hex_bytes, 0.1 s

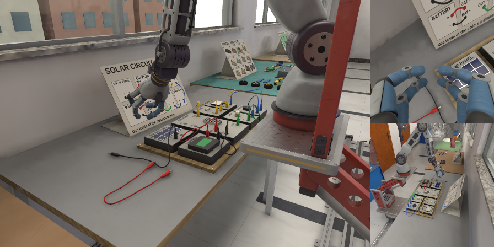R -147 305 870, -44 81 39, 85 24 47, 22, tips 18 -20 130, 18 18 128, -18 18 146, -18 -18 146. Base. Camera 451, 0 37 93, 100 1 0

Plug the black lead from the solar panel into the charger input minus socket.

7E87A684D834888754D30800800800800800800800800800800800800800800800
